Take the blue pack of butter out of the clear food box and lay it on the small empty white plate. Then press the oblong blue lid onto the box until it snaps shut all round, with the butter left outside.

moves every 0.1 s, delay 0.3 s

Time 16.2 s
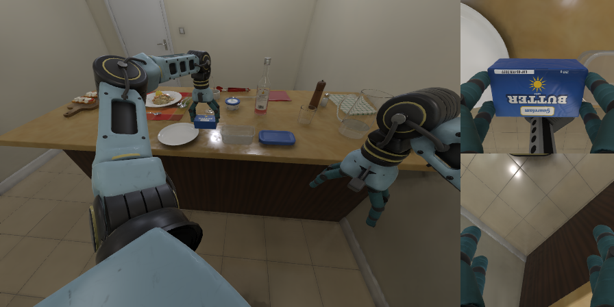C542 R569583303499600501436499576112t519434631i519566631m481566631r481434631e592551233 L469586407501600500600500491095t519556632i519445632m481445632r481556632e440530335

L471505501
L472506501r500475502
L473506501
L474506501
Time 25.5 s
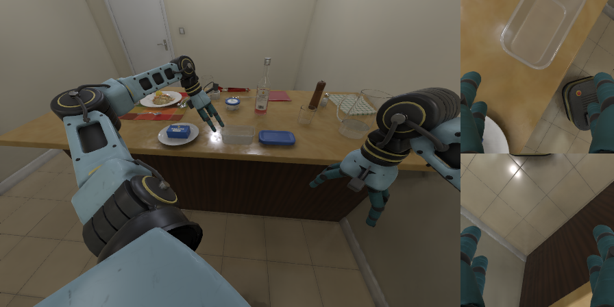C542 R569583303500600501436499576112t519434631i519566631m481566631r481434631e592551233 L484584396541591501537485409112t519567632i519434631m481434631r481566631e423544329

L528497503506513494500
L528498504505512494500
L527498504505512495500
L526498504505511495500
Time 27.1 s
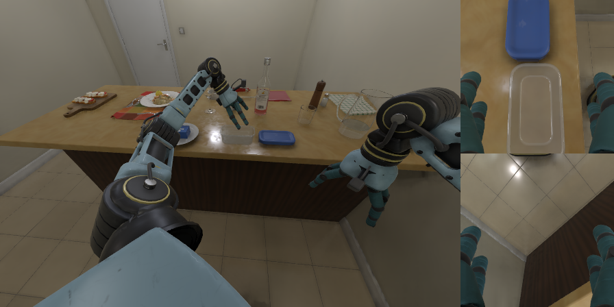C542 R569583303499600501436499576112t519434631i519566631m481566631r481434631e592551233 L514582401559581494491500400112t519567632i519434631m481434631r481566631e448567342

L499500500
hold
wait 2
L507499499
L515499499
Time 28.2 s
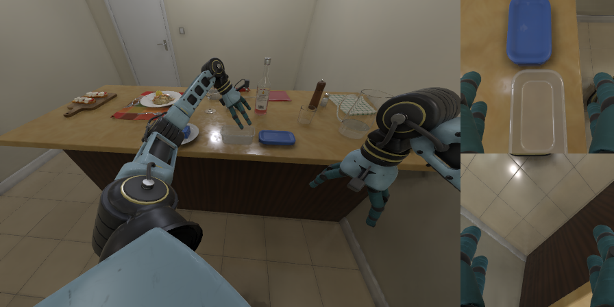C542 R569583303500600501436499576112t519434631i519566631m481566631r481434631e592551233 L519582402558581494491499400112t519567632i519434631m481434631r481566631e453567343

L532504500
L533506499
L533506499
L532507498
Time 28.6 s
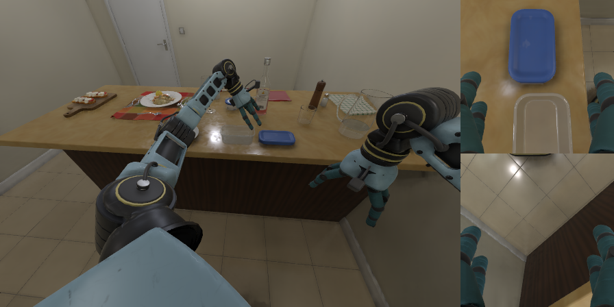C542 R569583303500600501436499576112t519434631i519566631m481566631r481434631e592551233 L530584403558581494490500400112t519567632i519434631m481434631r481566631e462567344

L531507499
L529509498
L528509498
L526510497
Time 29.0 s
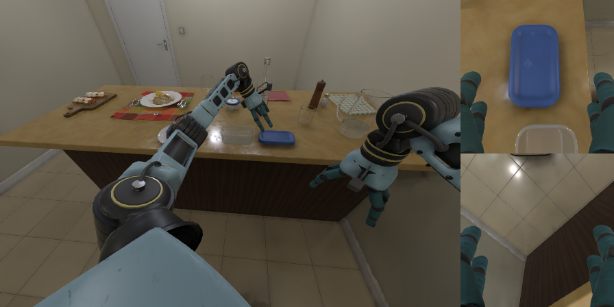C542 R569583303500600501436499576112t519434631i519566631m481566631r481434631e592551233 L540586403558581494490500400112t519567632i519434631m481434631r481566631e469566344

L524511497
L521514496
L518516496
L515516496
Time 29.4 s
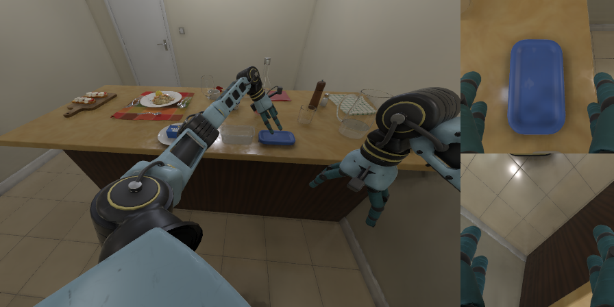C542 R569583303500600501436499576112t519434631i519566631m481566631r481434631e591551233 L552590403558581494490500400112t519567632i519434631m481434631r481566631e480565343

L512514497
L508509497
hold
hold
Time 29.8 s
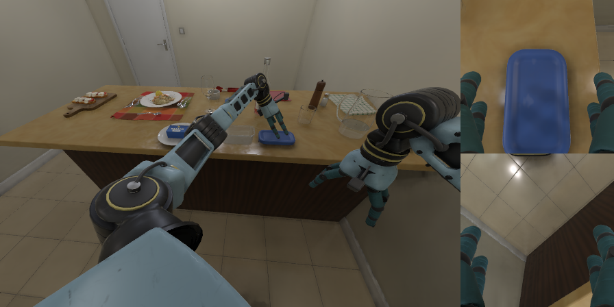C542 R569583303500600501436499576112t519434631i519566631m481566631r481434631e591551233 L558596403559581494491500400112t519567632i519434631m481434631r481566631e484565342

hold
hold
hold
hold
hold
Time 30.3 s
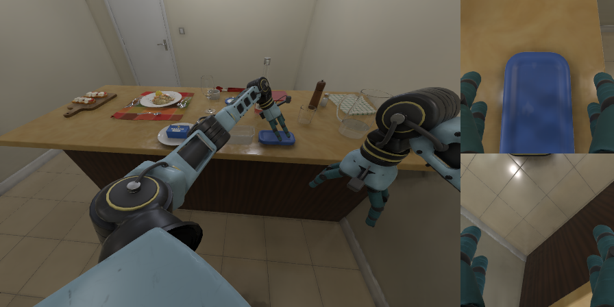C542 R569583303499600501436499576112t519434631i519566631m481566631r481434631e591551233 L560598403559581495491500400112t519567632i519434631m481434631r481566631e485565342

hold
L499500497
L499502497
L499504497
L500505498
L500505498
L500505498
L499506498
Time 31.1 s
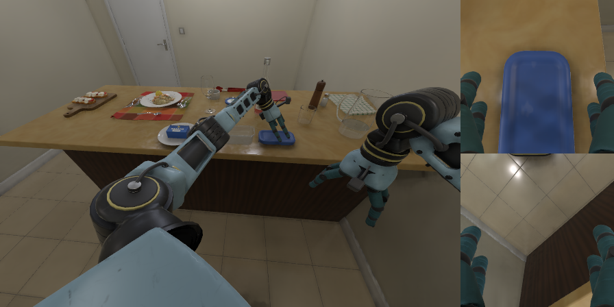C542 R569583303499600501436499576112t519434631i519566631m481566631r481434631e591551233 L560599403559581495491500400112t519567632i519434631m481434631r481566631e485566342

L499506498
L499506498
L500506497
L500506497
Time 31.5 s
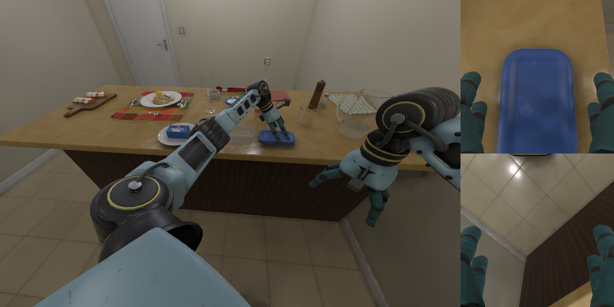C542 R569583303499600501436499576112t519434631i519566631m481566631r481434631e591551233 L560601403559581495491500400112t519567632i519434631m481434631r481566631e485567342

L500506497
L499506498
L499506498
L499504498
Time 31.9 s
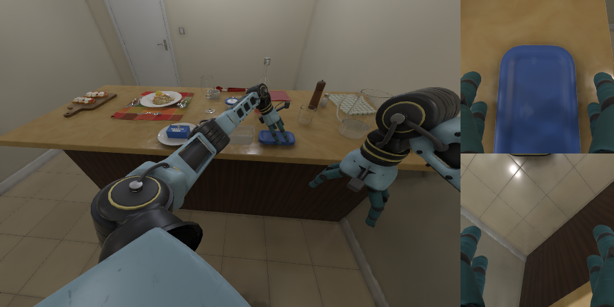C542 R569583303499600501436499576112t519434631i519566631m481566631r481434631e591551233 L560604403559581495491500400112t519567632i519434631m481434631r481566631e485568341

hold
hold
hold
Lm500498499r500501499
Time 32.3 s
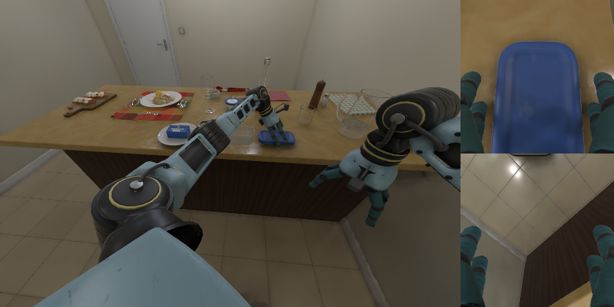C542 R569583303499600501436499576112t519434631i519566631m481566631r481434631e591551233 L560606403559581495491500400112t519567632i519434631m481434631r481566631e485569341

Lm500504501r500494502
Lm500506502
hold
Lm500506502r500494502
Lm500506502r500494502
Lm500506501r500494501
Lm500506501r500494501
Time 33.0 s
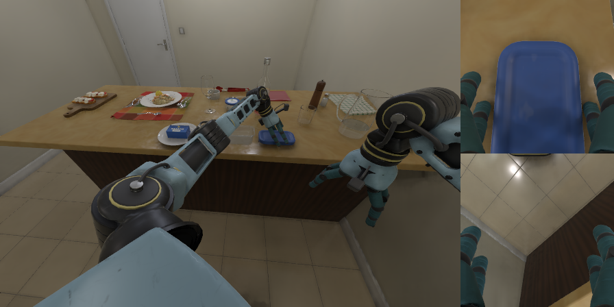C542 R569583303499600501436499576112t519434631i519566631m481566631r481434631e591551233 L560606403559581495491500400112t519567632i519434631m481439633r481561633e485569341

Lm500506501r500494501
Lm500506501r500494501
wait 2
L499495497
L499492497
L499488498
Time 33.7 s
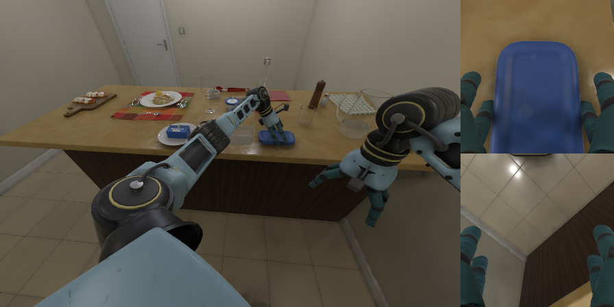C542 R569583303499600501436499576112t519434631i519566631m481566631r481434631e591551233 L560606403559581495491500400112t519567632i519434631m481444634r481556633e485569341

L499487498
L500485497
L499484497
L499483497
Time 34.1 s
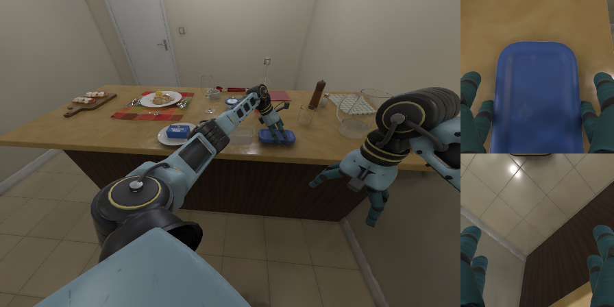C542 R569583303499600501436499576112t519434631i519566631m481566631r481434631e591551233 L560604403559581495491500400112t519567632i519434631m481444634r481556633e485568341

L499482497
L498482497
L497482496
L497482496
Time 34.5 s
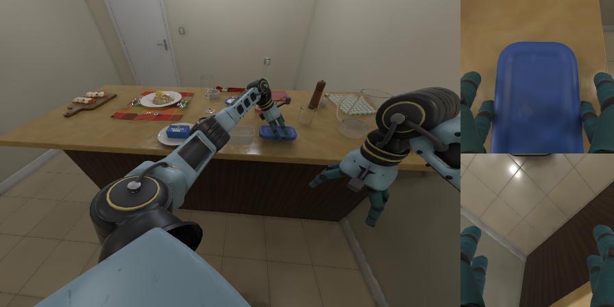C542 R569583303499600501436499576112t519434631i519566631m481566631r481434631e591551233 L560597403559581495491500400112t519567632i519434631m481444634r481556633e485565342

L496483496
L496485496
L496486496
L497488495
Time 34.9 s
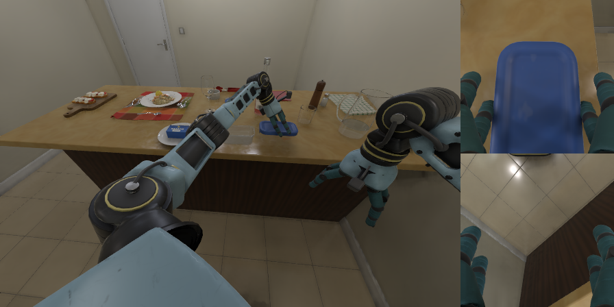C542 R569583303499600501436499576112t519434631i519566631m481566631r481434631e591551233 L559592402559581495491500400112t519567632i519434631m481444634r481556633e484564342

L497489495
hold
hold
L499498498
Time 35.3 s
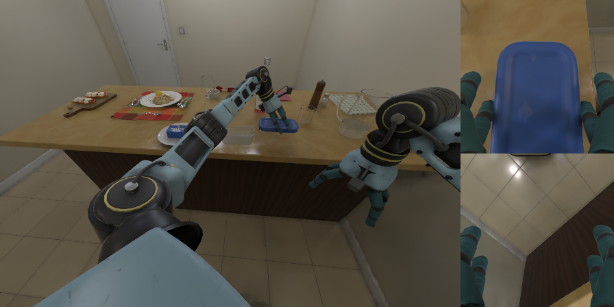C542 R569583303499600501436499576112t519434631i519566631m481566631r481434631e591551233 L558587401558581495491500400112t519567632i519434631m481444634r481556633e483563343

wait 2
L495499497
L491499497
L486499497500499500500
L484499497
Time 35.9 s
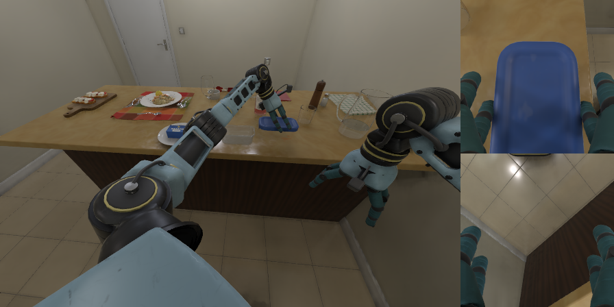C542 R569583303499600501436499576112t519434631i519566631m481566631r481434631e591551233 L557587401559581495491500400112t519567632i519434631m481444634r481556633e482562343

L482498497
L481499496e487509501
L480499496
L479499497
